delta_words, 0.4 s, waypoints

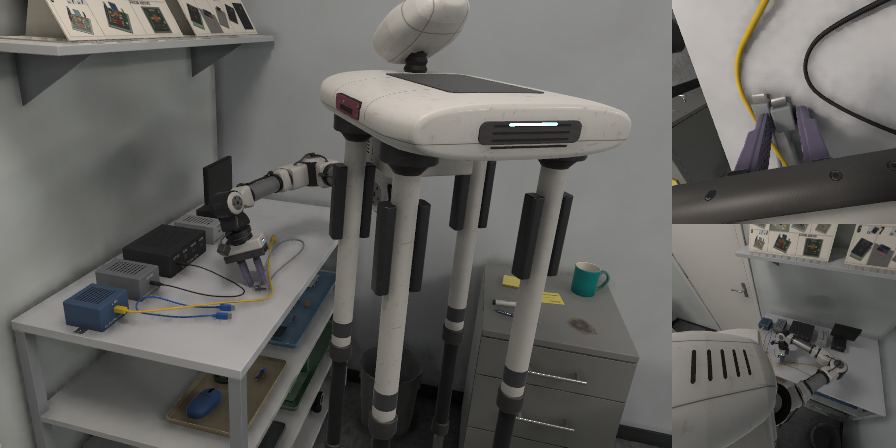R -183 667 1283, 33 94 -6, -94 34 11, 27. Base. Camera 686, 2 36 93, 100 -4 0

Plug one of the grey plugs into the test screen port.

R right 1 down 3 tipaway 0 close 4 B500500500
